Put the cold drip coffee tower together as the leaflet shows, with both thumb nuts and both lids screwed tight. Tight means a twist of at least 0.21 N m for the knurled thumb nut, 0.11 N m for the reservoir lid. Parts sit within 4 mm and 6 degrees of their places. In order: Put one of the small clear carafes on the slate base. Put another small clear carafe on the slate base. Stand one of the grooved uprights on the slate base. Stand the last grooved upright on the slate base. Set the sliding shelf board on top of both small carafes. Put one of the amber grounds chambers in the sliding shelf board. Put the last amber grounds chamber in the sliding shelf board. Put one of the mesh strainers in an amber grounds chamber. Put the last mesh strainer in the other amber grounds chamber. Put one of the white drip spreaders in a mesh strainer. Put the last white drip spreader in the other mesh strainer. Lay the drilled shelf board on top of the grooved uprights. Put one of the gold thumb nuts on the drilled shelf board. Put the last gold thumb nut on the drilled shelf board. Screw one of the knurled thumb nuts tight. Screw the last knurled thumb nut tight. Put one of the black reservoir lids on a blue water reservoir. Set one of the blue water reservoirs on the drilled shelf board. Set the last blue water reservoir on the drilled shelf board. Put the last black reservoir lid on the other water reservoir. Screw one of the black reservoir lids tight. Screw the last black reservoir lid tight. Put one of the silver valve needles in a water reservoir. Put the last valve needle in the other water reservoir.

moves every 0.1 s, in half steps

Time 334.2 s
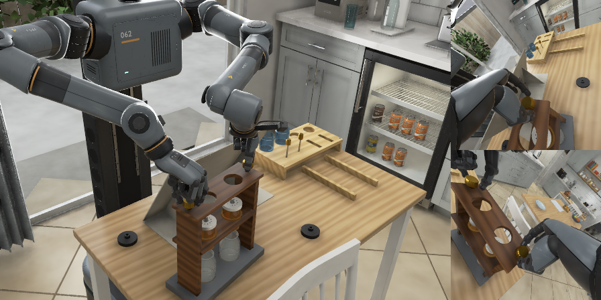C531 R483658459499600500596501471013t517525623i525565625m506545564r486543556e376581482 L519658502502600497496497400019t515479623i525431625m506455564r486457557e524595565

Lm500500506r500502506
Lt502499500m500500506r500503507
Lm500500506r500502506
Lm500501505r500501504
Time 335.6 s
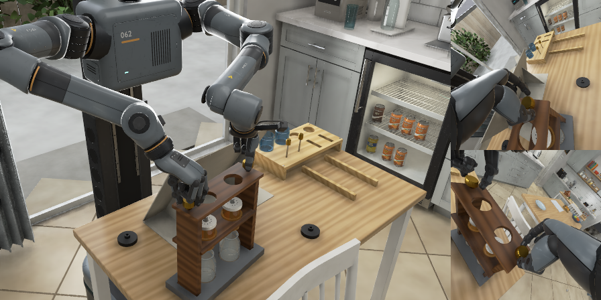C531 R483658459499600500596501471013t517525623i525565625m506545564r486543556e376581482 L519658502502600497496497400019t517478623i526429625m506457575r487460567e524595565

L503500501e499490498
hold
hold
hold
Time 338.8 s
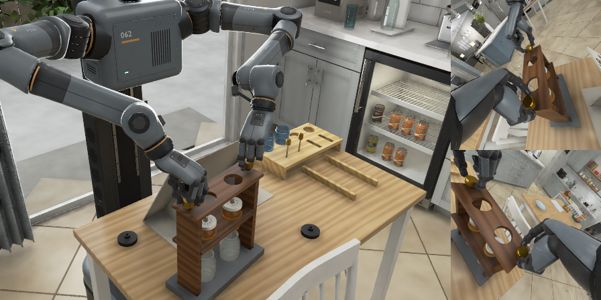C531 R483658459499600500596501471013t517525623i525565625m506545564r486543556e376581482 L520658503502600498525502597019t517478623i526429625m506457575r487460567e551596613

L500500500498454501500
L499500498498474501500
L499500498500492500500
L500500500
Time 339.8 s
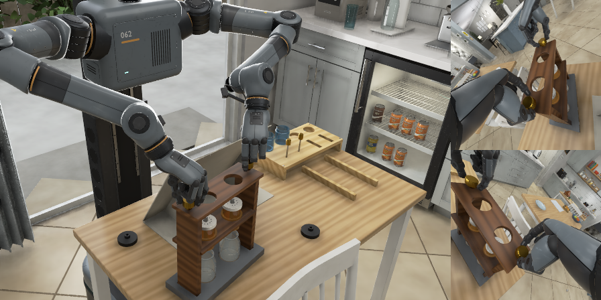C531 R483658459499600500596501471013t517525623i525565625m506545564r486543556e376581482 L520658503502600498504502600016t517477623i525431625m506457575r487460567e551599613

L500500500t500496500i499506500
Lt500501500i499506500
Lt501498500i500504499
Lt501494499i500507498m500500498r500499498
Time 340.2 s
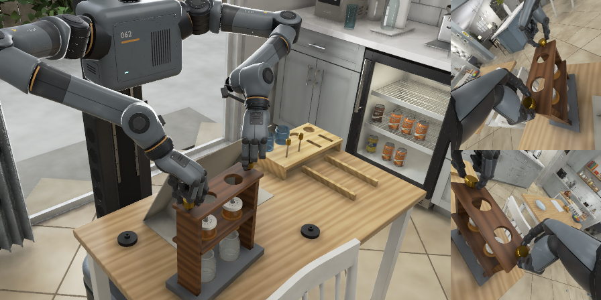C531 R483658459499600500596501471013t517525623i525565625m506545564r486543556e376581482 L520658503502600497504502600014t517477624i525435625m506457575r487460566e551599613

Lt501492498i500507497m500500497r500500497
Lt501493499m500500497r500500497
Lt501492499i500508498m500500497r500500497
Lm500500497r500500497
Lm500500497r500500497
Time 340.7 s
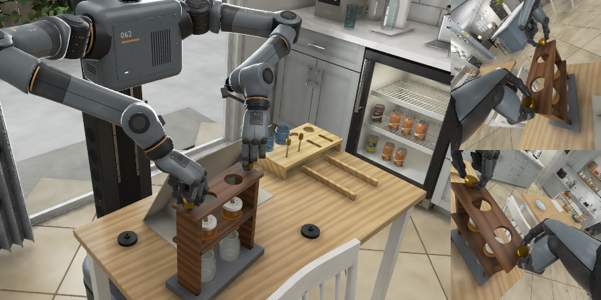C531 R483658459499600500596501471013t517525623i525565625m506545564r486543556e376581482 L520658503502600498504502600013t516476624i525435625m506456570r487460562e551599613

hold
Lm500500497r500499498
hold
hold
Lm500499498r500499498
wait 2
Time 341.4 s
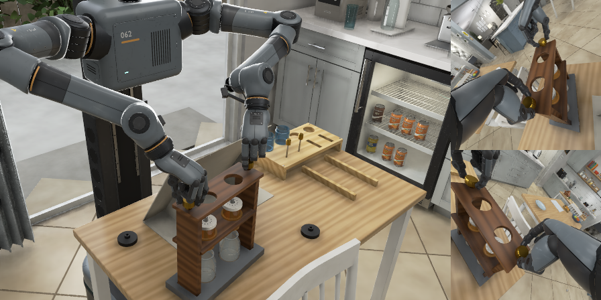C531 R483658459499600500596501471013t517525623i525565625m506545564r486543556e376581482 L520658503502600498504502600014t516476624i525435625m506455565r487458558e551599613

hold
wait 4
L500500500500504500500
L500500500500518500500
L503500501500532500500
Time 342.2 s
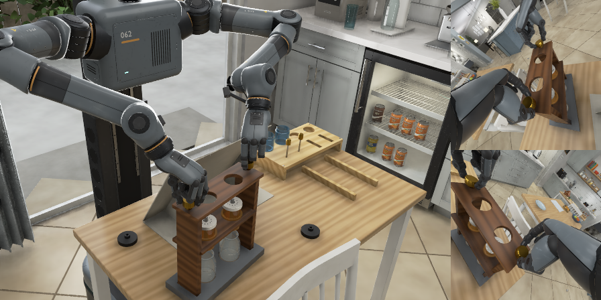C531 R483658459499600500596501471013t517525623i525565625m506545564r486543556e376581482 L520658503502600498513502599014t517476624i525435625m506455565r487458558e551598613

L503500501500538500500t501495499i500506498
L500500500501540497500t500494499m500500501r500500501
L500500500501540497500i499507498
L499500498502540499500t500495499i500505499r500500502
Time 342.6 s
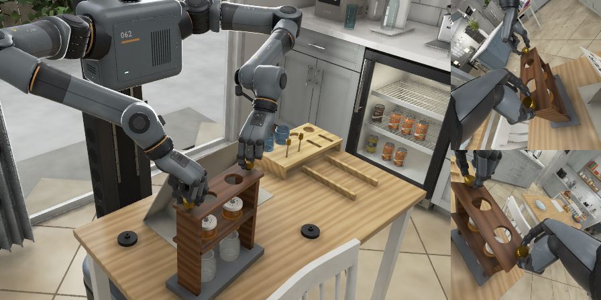C531 R483658459499600500596501471013t517525623i525565625m506545564r486543556e376581482 L520658503502600498541501591014t517476624i525435625m506455566r487458558e551594612

L501500497500542500500m500500502
L502500499500544500500t500494499i499506499
L500500500501544497500t500493499i499507498m500500501
L500500500501544497500i499508498m500500499
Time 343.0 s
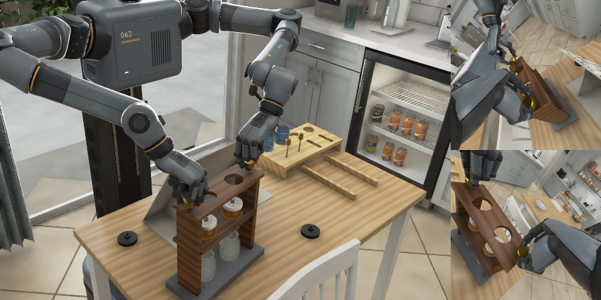C531 R483658459499600500596501471013t517525623i525565625m506545564r486543556e376581482 L520658503502600497568501573014t517476624i525436625m506455568r487458560e551595608

L500500500501552497500t500492498i499509497m500500498r500500499
L502500499501564497500m500500497r500500498
L502500499503570497500t501491498
L500500500503572497500m500500498r500499498
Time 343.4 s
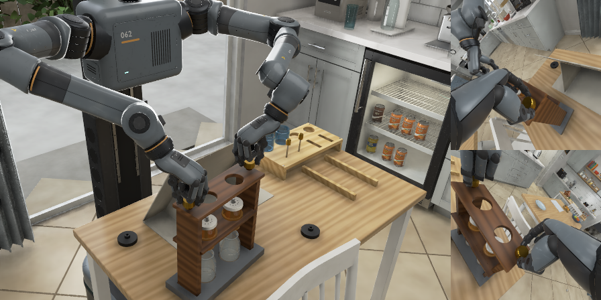C531 R483658459499600500596501471013t517525623i525565625m506545564r486543556e376581482 L520658503502600497594499534014t516476623i525436625m506455565r487458558e548599598

L500500500501572497500
L502500499501572497500
L502500499503570497500
L502500499503570497500
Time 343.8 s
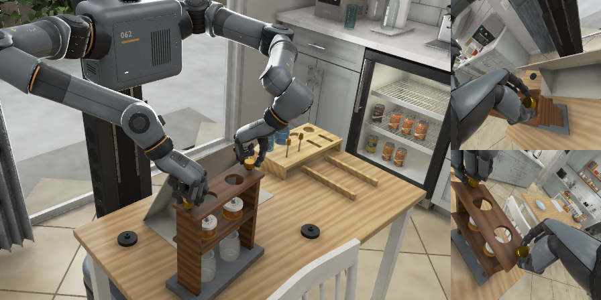C531 R483658458499600500596501471013t517525623i525565625m506545564r486543556e376581482 L520658503501600497598498482014t516476623i525436625m506455564r486457557e541602585

L502500499502570495500
L502500499502572495500
L500500500502572495500
L500500500502570495500
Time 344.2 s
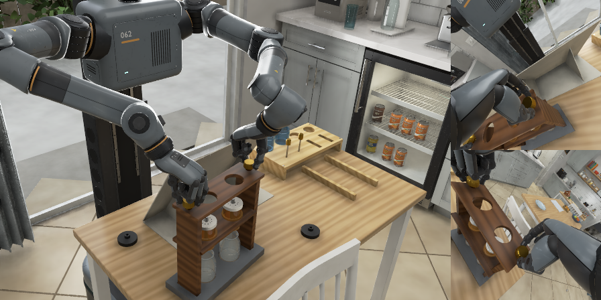C531 R483658458499600500596501471013t517525623i525565625m506545564r486543556e376581482 L520658502501600497576497435014t516476623i525436625m506455564r486457557e532601573

L502500499500564494500
L502500499501554496500
L504500499501550496500
L502500499501548496500t501492499i500507499
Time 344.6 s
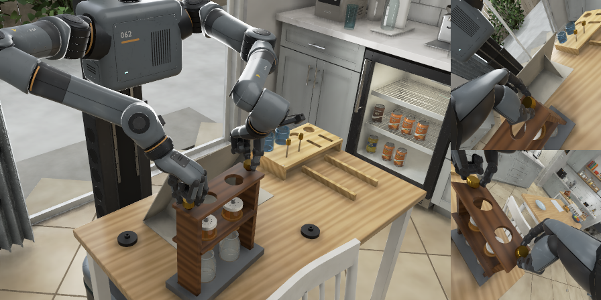C531 R483658459499600500596501471013t517525623i525565625m506545564r486543556e376581482 L520658502501600497543496410013t516476623i525436625m506455564r486457557e526601567

L502500499501540496500t501493499i500506499
L500500500501522497500t501496499i500504499m500500501r500501501
Lt500496499m500500503r500501502
Lr500501503
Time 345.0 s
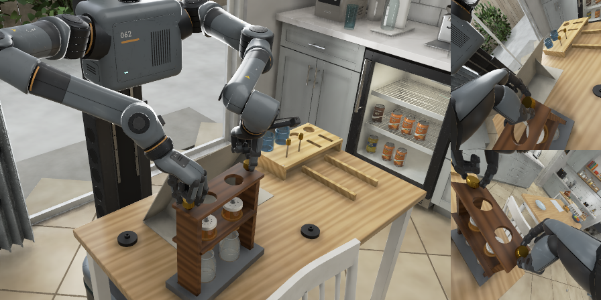C531 R483658458499600500596501471013t517525623i525565625m506545564r486543556e376581482 L520658502502600497530497405014t516476623i525435625m506456566r487458558e525598565

Lm500500503r500501503
Lt501497500i500503500m500500501r500500501e500488500
Lt500499500i500501500m500500499r500500499
Lt500501500i500499500m500500498r500499498
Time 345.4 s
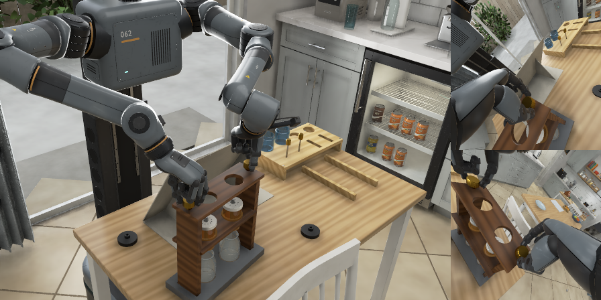C531 R483658459499600500596501471013t517525623i525565625m506545564r486543556e376581482 L520658502502600497530497405014t516476624i525434625m506455567r487458559e525597565

Lt500502500i500499500
Lt500503500i500498500r500500499
Lt500503500i500498500
Lt500502500i500498500
Lt501500500i500498499
Lt500499500i500499500
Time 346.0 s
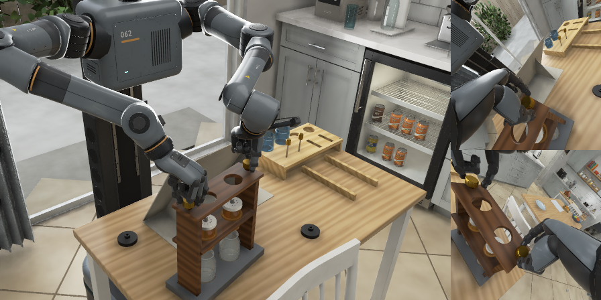C531 R483658459499600500596501471013t517525623i525565625m506545564r486543556e376581482 L520658502502600497530496405019t517479624i526431625m506456565r487458558e525597565

Lt500499500i500498500m500501504r500501504
Lm500500506r500501505
Lm500500507r500501506
Lm500500505r500501505
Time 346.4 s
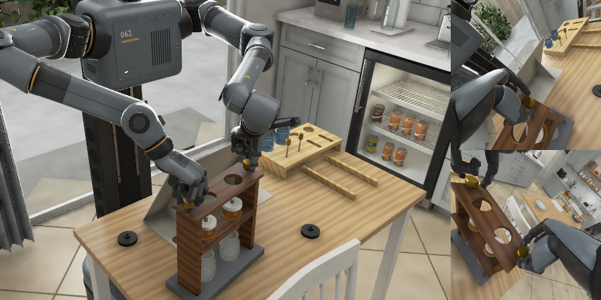C531 R483658459499600500596501471013t517525623i525565625m506545564r486543556e376581482 L520658502502600497530496405019t516478624i526429625m506456572r487459564e525597565

Lm500500503
Lm500500502r500500502
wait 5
Lt500495500i499506500
hold
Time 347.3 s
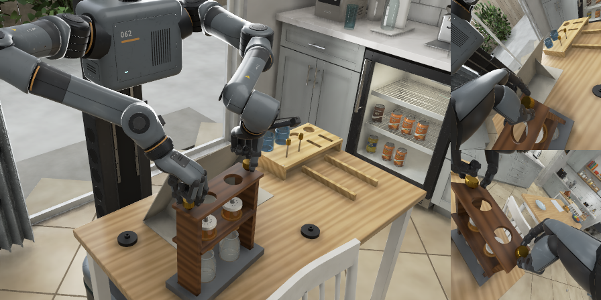C531 R483658459499600500596501471013t517525623i525565625m506545564r486543556e376581482 L520658502502600497530496405015t516476624i525432625m506456575r487460566e525597565

Lt500495500i499507500
Lt500496500i500502499
Lt501499500i500505499
Lt501495499i499509498m500500498r500500499
Lt501491498i499512497m500500497r500500497
Lt501490497i499512496m500500497
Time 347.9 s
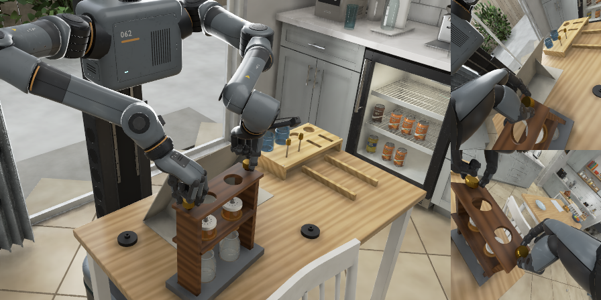C531 R483658458499600500596501471013t517525623i525565625m506545564r486543556e376581482 L520658502502600497530496405012t517474624i525435625m506456573r487460565e525597565

Lt501489497i499513496m500500497r500500497
Lm500500497r500500497
Lm500500497
Lm500500497r500500497
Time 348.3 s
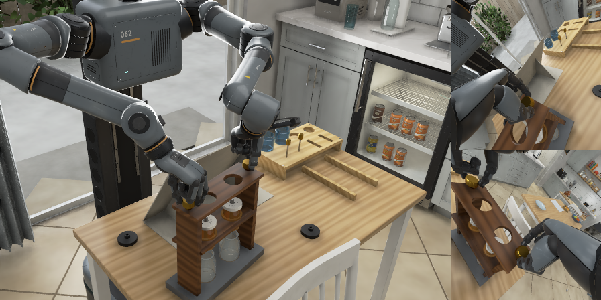C531 R483658458499600500596501471013t517525623i525565625m506545564r486543556e376581482 L520658502502600497531497405011t516473623i525435625m506456569r487460561e525597565

hold
Lm500500497r500499497
hold
Lm500500497r500499498
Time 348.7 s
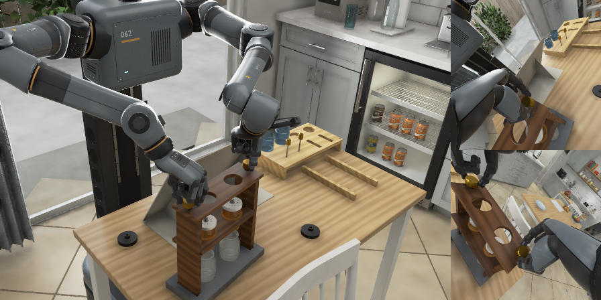C531 R483658458499600500596501471013t517525623i525565625m506545564r486543556e376581482 L520658502502600497531497405011t516473623i525435625m506456565r487458558e525597565

hold
hold
Lm500499499r500499499
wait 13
Lt501494499i499508498
Lt500499500i500501500
L500500500t500501500i500499500
Lt500501500i500499500
Lt500502500i500498500
Lt500503500i500498500
Li500498500
Lt500501500
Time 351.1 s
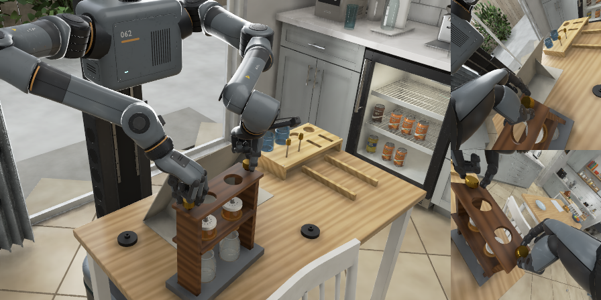C531 R483658459499600500596501471013t517525623i525565625m506545564r486543556e376581482 L520658502502600497530496405017t516477623i525431626m506455563r486457556e525597565

Li500498500m500501505r500502504
Lt501500500i500499499m500500506r500501505
Lm500500506r500500506
Lm500500506r500501506
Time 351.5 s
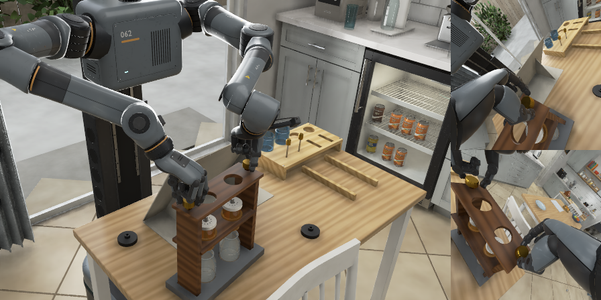C531 R483658459499600500596501471013t517525623i525565625m506545564r486543556e376581482 L520658502502600497530496405018t517477623i526430625m506455570r487458562e525597565

Lm500501505
Lm500501504r500501503
Lm500500502
Lr500500501
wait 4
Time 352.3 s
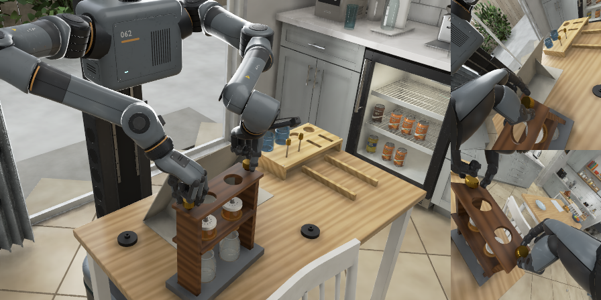C531 R483658459499600500596501471013t517525623i525565625m506545564r486543556e376581482 L520658502502600497530496405017t517477623i526430625m506456575r487460566e525597565

L500500500500490500500
L500500500498466501500
L501500502499446503500
L501500502499440503500
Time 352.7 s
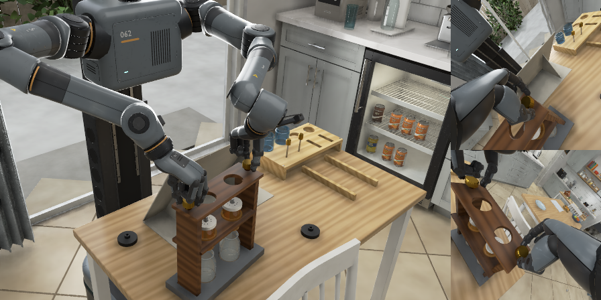C531 R483658458499600500596501471013t517525623i525565625m506545564r486543556e376581482 L520658502503600497551496414017t517477623i526430625m506456575r487460566e527598567

L503500501499438503500
L500500500499438503500
L500498500499438503500
L500500500499438503500
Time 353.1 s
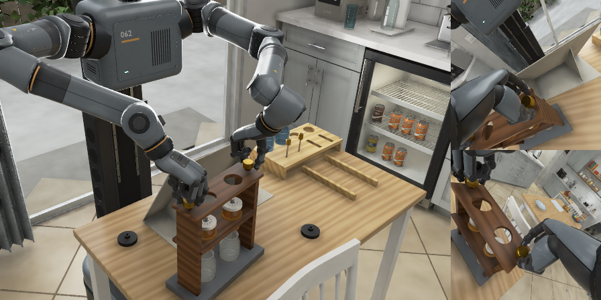C531 R483658459499600500596501471013t517525623i525565625m506545564r486543556e376581482 L520658502503600497584496446017t517477623i526430625m506456575r487460566e533600574

L501500502499438503500
L501500502499438503500
L501498502497438503500
L501500502497438503500
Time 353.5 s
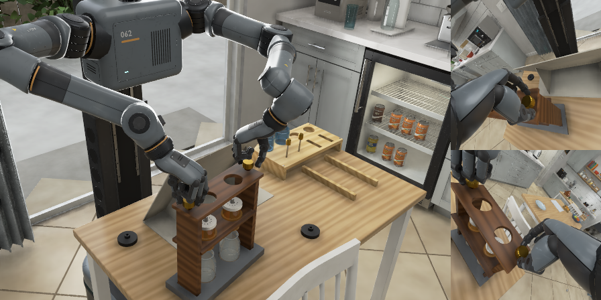C531 R483658459499600500596501471013t517525623i525565625m506545564r486543556e376581482 L520658503503600498599497490017t517477623i526430625m506456575r487460566e541602585

L500500500498438501500
L500500500498438501500
L500500500499440503500
L501500502497438503500
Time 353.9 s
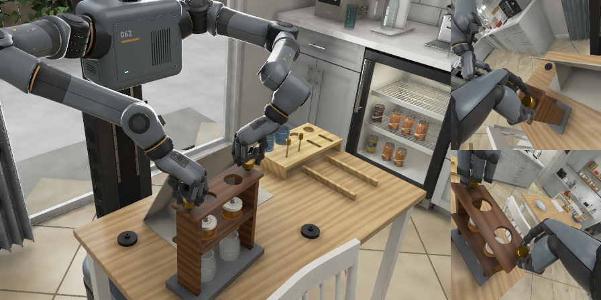C531 R483658459499600500596501471013t517525623i525565625m506545564r486543556e376581482 L520658503503600498594498535017t517477623i526430625m506456575r487460566e547602597

L501500502497438503500
L501500502499438503500
L500502500499440503500
L498500501498442501500
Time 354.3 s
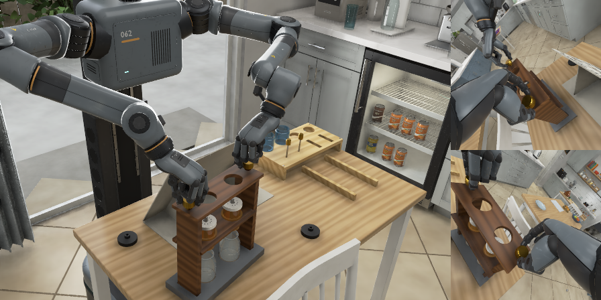C531 R483658459499600500596501471013t517525623i525565625m506545564r486543556e376581482 L520658503502600498568500573017t517477623i526430625m506456575r487460566e550601607

L498500501498442501500
L498500501499444503500
L500500500499446503500
L500500500498446501500
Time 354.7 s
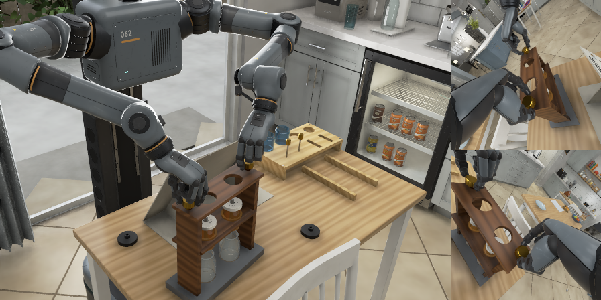C531 R483658459499600500596501471013t517525623i525565625m506545564r486543556e376581482 L520658503502600498533501594017t517477623i526430625m506456575r487460566e551600613

L500502500498448501500
L499500498498446501500
L499500498498442501500
L500500500498438501500
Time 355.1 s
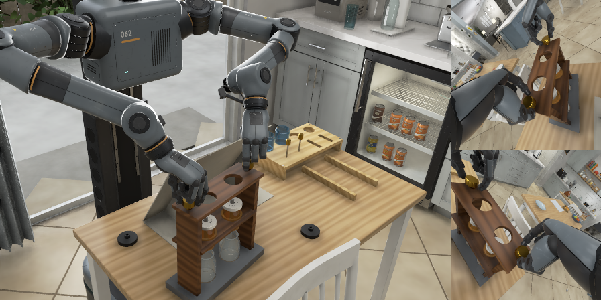C531 R483658459499600500596501471013t517525623i525565625m506545564r486543556e376581482 L520658503502600498492502600017t517477623i526430625m506456575r487460566e550605613

L500500500498450501500
L500500500498474501500
hold
hold
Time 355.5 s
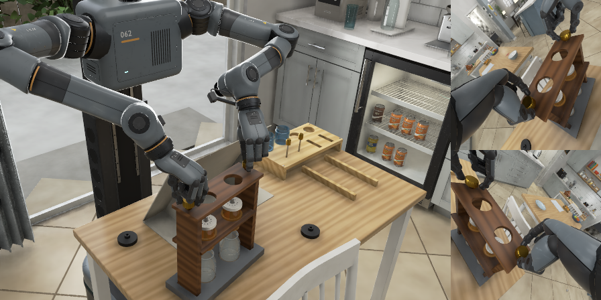C531 R483658459499600500596501471013t517525623i525565625m506545564r486543556e376581482 L520658503502600497470503595017t517477623i526430625m506456575r487460566e549609611

hold
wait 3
L499498498t500495500i500504500
hold
L500500500t500501500i500504500
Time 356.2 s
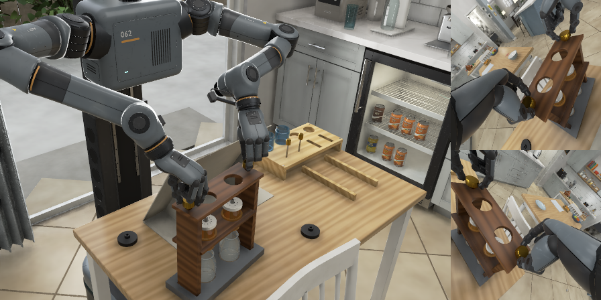C531 R483658459499600500596501471013t517525623i525565625m506545564r486543556e376581482 L520658503502600497470503595014t516476624i525433625m506456575r487460566e549609611

Lt500501500i499504500
Lt500497500i500501500
Lt501492499i500504499m500500499r500500499
Lm500500497r500500497
Lt501494499i500503499
L502500499m500500497r500500497
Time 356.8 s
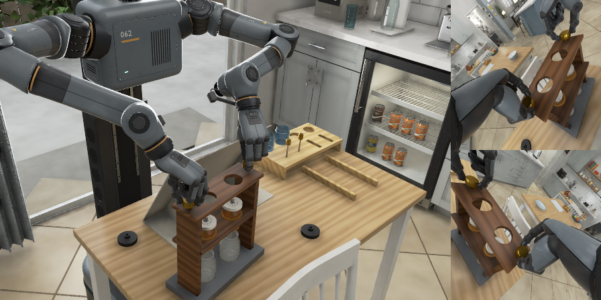C531 R483658459499600500596501471013t517525623i525565625m506545564r486543556e376581482 L520658503502600497470503595013t517475624i525434625m506456572r487460564e549609611

Lm500500497r500500497
Li500504499m500500497r500500497
Lt501494499m500500497r500499498
Lm500500497r500499498
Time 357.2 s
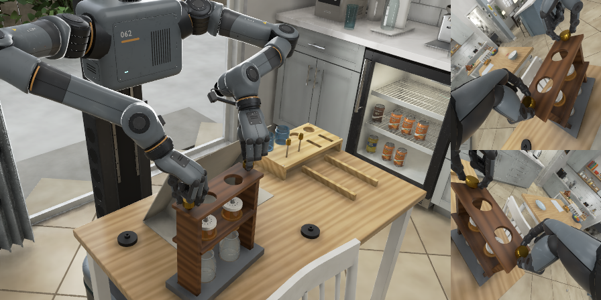C531 R483658459499600500596501471013t517525623i525565625m506545564r486543556e376581482 L520658503502600497470503595013t517475624i525434625m506456568r487459560e549609611

hold
Lt501493499m500500498r500499498
Li500505499
hold
Lt501493498m500500499
Lr500500499
Lm500499499
Li500506498m500499499
Lt501492498r500499499
Lm500500499
hold
Li499507499
hold
Lt501492498
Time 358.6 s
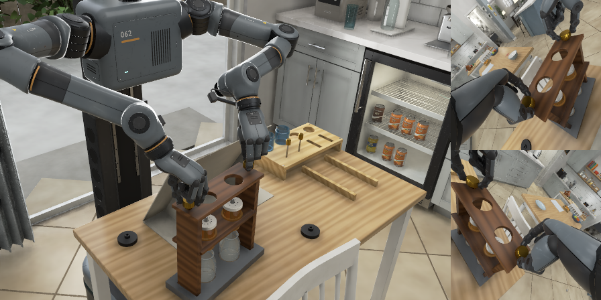C531 R483658459499600500596501471013t517525623i525565625m506545564r486543556e376581482 L520658503502600497470503595013t516474623i525434625m506455564r486457557e549609611

Li499507498
Lt501491499
L500500500500504500500t501491498
L500500500502518499500
L500500500502528499500t501490498i499507498
L500500500500530500500i499508498
